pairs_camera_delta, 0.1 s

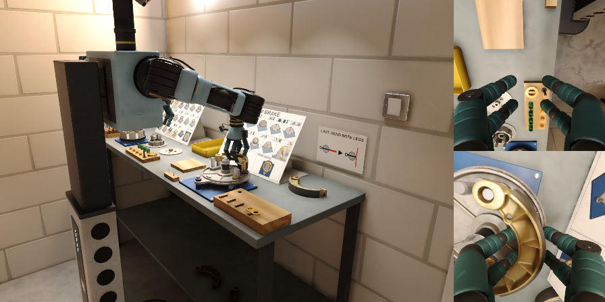R 40 27 1413, 0 96 28, 64 -21 74, 29, tips 18 -22 130, 19 23 131, -19 23 131, -19 -23 131. L -301 -127 1555, -1 96 29, -81 16 -57, 32, tips 19 24 131, 19 -24 131, -19 -24 131, -19 23 131. Base. Camera 527, 0 -96 -29

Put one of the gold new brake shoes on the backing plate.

R: position x=+0 y=+7 z=+3 rotation rx=+0.0 ry=+0.2 rz=+0.0 grip=-15 thumb thumb_x=+1 thumb_y=+16 thumb_z=-6 index index_x=+0 index_y=-25 index_z=-10 middle middle_x=+0 middle_y=-26 middle_z=-11 ring ring_x=+0 ring_y=+25 ring_z=-10 | L: position x=+0 y=+0 z=+0 rotation rx=+0.1 ry=+0.0 rz=+0.0 thumb thumb_x=+0 thumb_y=+1 thumb_z=+0 index index_x=+0 index_y=+0 index_z=+0 middle middle_x=+0 middle_y=-1 middle_z=+0 ring ring_x=+0 ring_y=+1 ring_z=+0 | base forward=+0 left=+0 turn_left=+0.0
